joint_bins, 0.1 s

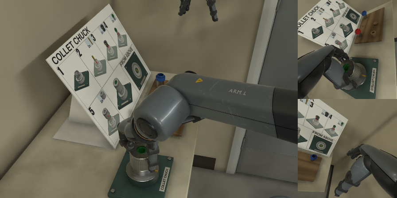R joints 89 50 -57 88 -112 87 -126, 606 -34 250, 0 0 -100, 100 0 0, 96, tips 17 -13 122, 29 106 124, 6 107 125, -18 107 121. L joints 98 117 -112 114 114 -40 -23, 493 459 89, -1 0 -100, -90 44 1, 73, tips 17 -2 124, 28 -91 125, 6 -91 125, -13 -40 67. Torso joints 568. Camera 212 841 588, 46 -67 -59, -83 -56 -1

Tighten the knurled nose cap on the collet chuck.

128 128 128 128 128 128 128 255 128 128 128 128 128 128 128 128 128 128 128 128 120 131 131 138 93 133 177 193 128 128 128 128 128 128 128 128 128 128 128 128 128
